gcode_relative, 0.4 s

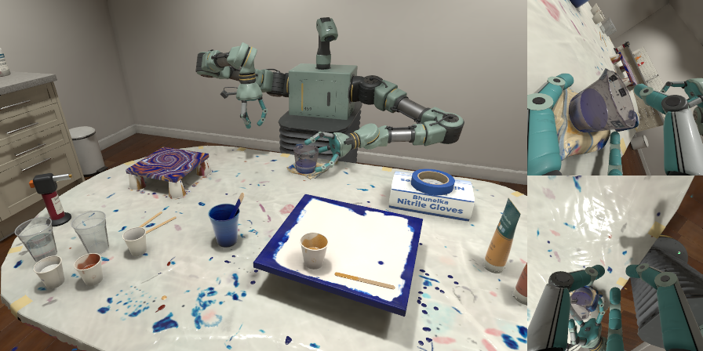R 469 -150 899, 3 6 -100, -100 8 -3, 36, tips 0 -26 147, 23 13 147, -22 13 147. L 497 86 821, 64 -76 -10, 7 -8 99, 108, tips 0 40 150, 63 -36 147, -63 -37 147. Camera 1600 403 1336, -80 -37 -47, -39 92 -4

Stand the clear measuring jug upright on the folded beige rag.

T1 G91 G1 X0.0 Y0.0 Z0.0 A0.0 B0.0 C0.0 S36.3
T2 G91 G1 X-28.2 Y40.2 Z33.7 A0.7 B0.0 C0.0 S119.4
T2 M100 (thumb) 0.0 13.8 -2.8
